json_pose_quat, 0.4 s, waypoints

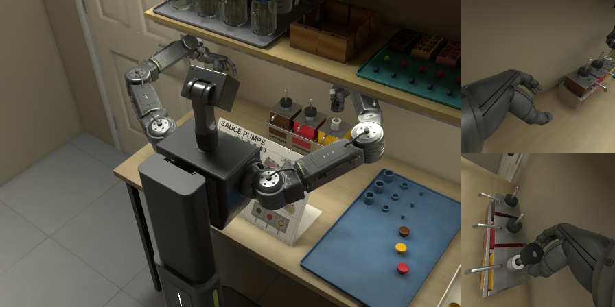R 625 -115 262, 1 1 -100, 64 77 1, 39, tips 12 12 104, 20 64 105, 5 63 105, -8 35 48, -18 35 43. L 580 359 243, -16 -62 -77, -97 26 0, 49, tips 13 -8 104, 20 -70 106, 5 -70 106, -8 -34 55, -18 -33 50. Base. Camera -767 -805 1391, 56 50 -66, 62 -78 -6
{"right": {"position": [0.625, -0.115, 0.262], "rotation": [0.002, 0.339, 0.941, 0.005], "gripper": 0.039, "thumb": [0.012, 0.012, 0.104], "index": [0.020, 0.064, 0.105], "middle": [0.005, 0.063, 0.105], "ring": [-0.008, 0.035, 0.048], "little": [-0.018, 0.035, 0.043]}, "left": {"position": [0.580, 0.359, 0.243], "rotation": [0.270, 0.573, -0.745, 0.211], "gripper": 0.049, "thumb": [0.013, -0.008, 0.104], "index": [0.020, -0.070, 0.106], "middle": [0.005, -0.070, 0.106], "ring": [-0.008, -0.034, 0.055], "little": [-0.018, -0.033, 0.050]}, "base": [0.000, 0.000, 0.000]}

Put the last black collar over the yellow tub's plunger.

{"right": {"position": [0.627, -0.115, 0.250], "rotation": [0.001, 0.339, 0.941, 0.008], "gripper": 0.024, "thumb": [0.013, 0.027, 0.102], "index": [0.019, 0.055, 0.104], "middle": [0.005, 0.056, 0.103], "ring": [-0.008, 0.035, 0.047]}, "left": {"thumb": [0.013, -0.008, 0.105], "middle": [0.005, -0.070, 0.105], "little": [-0.018, -0.032, 0.050]}}
